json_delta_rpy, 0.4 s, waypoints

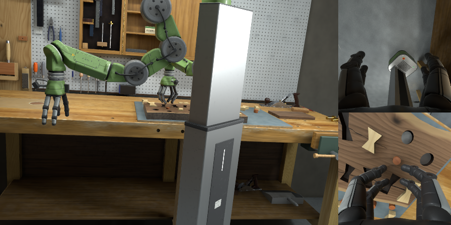R 414 -283 964, 0 0 -100, 25 97 0, 29, tips 18 -24 146, 18 22 146, -18 20 145, -18 -20 145. L 310 480 982, 0 0 -100, 65 -76 0, 126, tips 18 74 147, 18 -74 147, -18 -74 147, -18 74 147. Base. Camera -845 1131 1315, 64 -74 -22, -74 -67 8

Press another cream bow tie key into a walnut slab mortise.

{"right": {"position": {"x": 83.9, "y": -124.5, "z": 7.7}, "rotation": {"roll": -0.1, "pitch": 0.2, "yaw": -20.2}, "grip": 0.31, "thumb": {"thumb_x": 0.0, "thumb_y": -3.9, "thumb_z": 0.9}, "index": {"index_x": 0.0, "index_y": 5.5, "index_z": 0.9}, "middle": {"middle_x": 0.0, "middle_y": 8.0, "middle_z": 0.9}, "ring": {"ring_x": 0.0, "ring_y": -8.6, "ring_z": 1.0}}, "left": {"position": {"x": 0.7, "y": -0.4, "z": 0.0}}, "base": {"forward": -0.1, "left": 0.0, "turn_left": 0.0}}
